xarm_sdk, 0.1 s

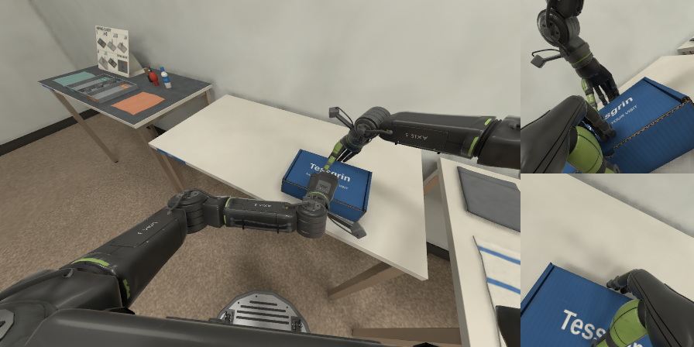R 589 -213 892, -18 36 -91, 84 -43 -33, 96, tips 15 -12 123, 21 101 126, 4 107 125, -13 107 122, -28 105 102. L 461 -180 887, 48 -21 -85, -78 34 -52, 41, tips 8 4 124, 20 -52 126, 4 -53 124, -13 -51 122, -27 -49 109. Base. Head 5 48. Camera 102 5 1354, 66 6 -75, 9 -100 0
right.set_servo_cartesian([589.2, -213.1, 892.3, -160.0, -13.3, 58.4])
right.set_gripper_position(850)
right.move_thumb(15.4, -12.2, 123.0)
right.move_index(21.2, 101.3, 125.6)
right.move_middle(3.6, 106.5, 124.9)
right.move_ring(-12.5, 107.0, 121.8)
right.move_little(-28.1, 104.6, 102.1)
left.set_servo_cartesian([461.1, -179.7, 886.9, -148.7, -0.1, -113.5])
left.set_gripper_position(367)
left.move_thumb(8.2, 3.9, 124.1)
left.move_index(20.0, -52.5, 126.2)
left.move_middle(3.8, -52.7, 124.5)
left.move_ring(-13.3, -50.5, 122.0)
left.move_little(-27.0, -48.7, 109.0)
base.move(0.0, 0.0, 0.0)
head.move(5.1, 48.1)

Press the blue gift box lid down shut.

right.set_servo_cartesian([590.3, -214.1, 899.9, -159.8, -13.3, 58.3])
right.move_thumb(15.5, -12.2, 123.3)
right.move_index(21.5, 105.4, 123.9)
right.move_middle(3.5, 106.6, 124.9)
right.move_little(-28.1, 104.8, 102.2)
left.set_servo_cartesian([460.1, -179.8, 892.6, -148.7, -0.1, -113.5])
left.set_gripper_position(489)
left.move_thumb(15.2, -6.1, 124.1)
left.move_index(21.0, -79.5, 126.2)
left.move_middle(2.8, -88.7, 124.5)
left.move_ring(-13.2, -80.5, 123.0)
left.move_little(-31.0, -71.7, 112.0)
base.move(-0.1, 0.0, 0.0)
